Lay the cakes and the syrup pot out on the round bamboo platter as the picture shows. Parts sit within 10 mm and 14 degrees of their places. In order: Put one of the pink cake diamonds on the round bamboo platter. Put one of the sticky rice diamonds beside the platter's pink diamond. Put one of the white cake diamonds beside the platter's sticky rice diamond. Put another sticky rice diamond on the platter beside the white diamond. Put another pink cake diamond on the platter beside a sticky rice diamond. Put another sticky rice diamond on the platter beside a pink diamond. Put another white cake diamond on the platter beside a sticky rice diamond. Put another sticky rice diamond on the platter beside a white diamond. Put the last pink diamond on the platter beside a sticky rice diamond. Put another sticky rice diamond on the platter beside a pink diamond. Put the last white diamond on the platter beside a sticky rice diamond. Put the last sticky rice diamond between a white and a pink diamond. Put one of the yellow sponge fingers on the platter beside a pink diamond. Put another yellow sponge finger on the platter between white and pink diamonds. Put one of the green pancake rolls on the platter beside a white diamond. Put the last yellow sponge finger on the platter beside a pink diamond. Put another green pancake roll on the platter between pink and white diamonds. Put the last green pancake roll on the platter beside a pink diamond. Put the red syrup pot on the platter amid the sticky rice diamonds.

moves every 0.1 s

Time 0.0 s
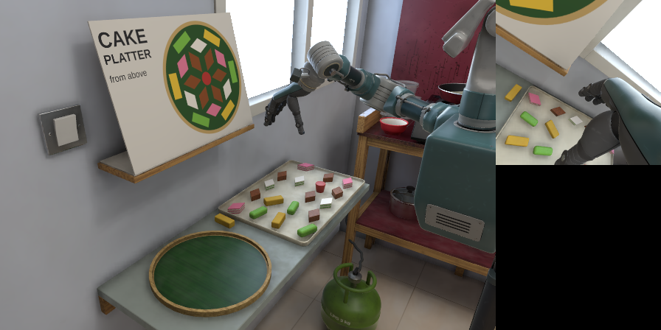C525 R525589506500600500422500563096t515488623i521606624m504606625r487607622l472604602e602574541

R500500498
Rm500498500
Ri498500500m500481499r500489501l500498501
Ri496500500m500456485r500458494l502476507
Ri495500500m502446462r502437467l506446496
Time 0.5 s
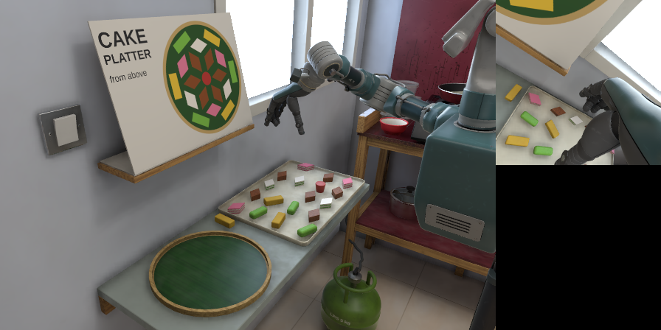C525 R525589506500600500422500563085t515488623i518605624m504570616r487575619l473588608e602574541

Rm502461457r503451448l507440468
Ri498500500m502484470r502479458l505463455
R500499499l501490466
Rm500499494
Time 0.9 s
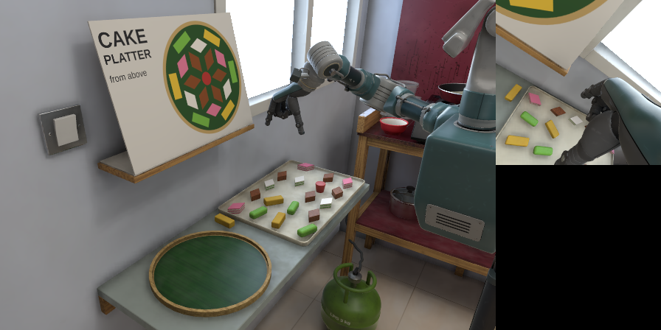C525 R525589506500600500422500563072t515488623i515605624m506544578r490539571l478538564e602574541

Rm500500496r500500498l500502495
R501500500r500500498l500501497
R503500502r500500498l501500498 B500502502
R505500504500501500500r500500498 B499503505
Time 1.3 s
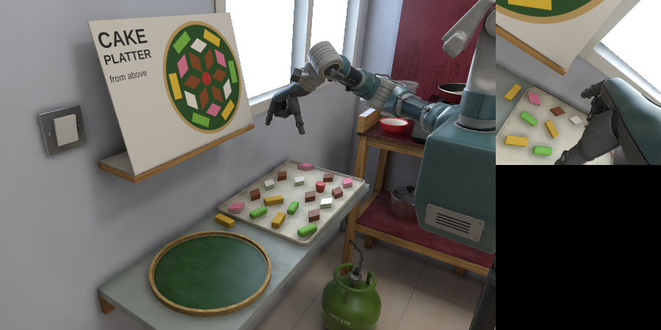C525 R525589507500600500422500563072t515488623i515606624m506544575r490539568l479539560e603574541

R506499507500502500500 B499505507
R509499510500502500500 B499506509
R511499513501502500500r500501499 B498508511
R513500515501502500500 B498509513
